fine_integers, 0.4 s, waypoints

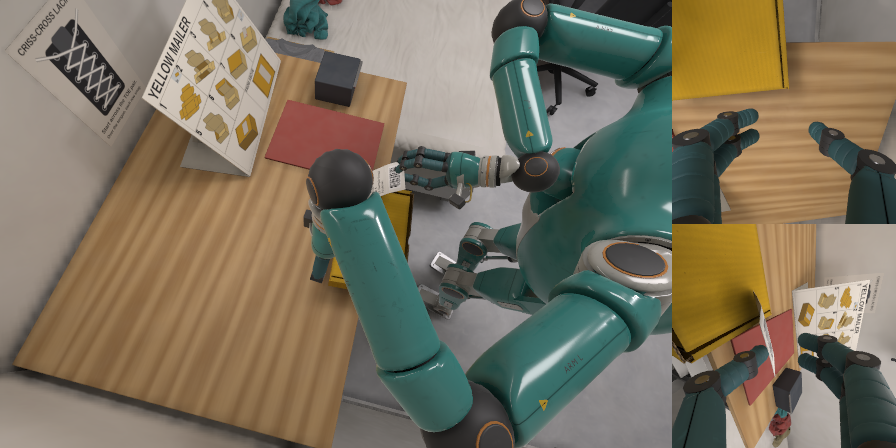R 428 154 172, 85 23 -48, 47 13 88, 29, tips 0 -24 146, 12 22 147, -12 22 147. L 465 409 206, -2 10 -99, -25 96 11, 50, tips 0 34 145, 12 -33 146, -12 -33 146. Base. Camera 399 530 741, 15 -31 -94, -84 -54 5
42766,15374,17187,13827,18068,10688,2909,0,-2434,14559,1151,2198,14687,-1151,2173,14664,46518,40885,20604,4029,-31069,-1664,4998,0,3391,14507,1152,-3334,14641,-1151,-3299,14648,0,0,0

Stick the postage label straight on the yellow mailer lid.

42744,15395,17147,13829,18074,10685,2918,0,-2434,14459,1152,2210,14682,-1151,2184,14659,45297,39207,18568,4505,-31019,-1255,5420,0,3591,14507,1151,-3541,14640,-1151,-3564,14647,-14,15,-4
